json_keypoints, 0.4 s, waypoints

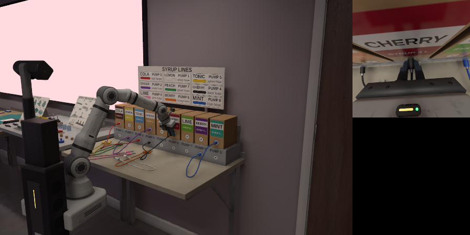R 676 -250 139, 53 -10 -84, -20 -98 -1, 17. Base. Camera -1031 -1123 639, 88 43 -20, 44 -90 0
{"arm": {"points": [612.9, -237.6, 240.6, 679.8, -231.9, 139.4, 672.5, -267.7, 139.2]}, "base": [0.0, 0.0, 0.000]}

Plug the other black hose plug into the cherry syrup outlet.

{"arm": {"points": [612.1, -237.1, 240.1, 680.3, -226.1, 139.2, 671.4, -271.8, 139.0]}}
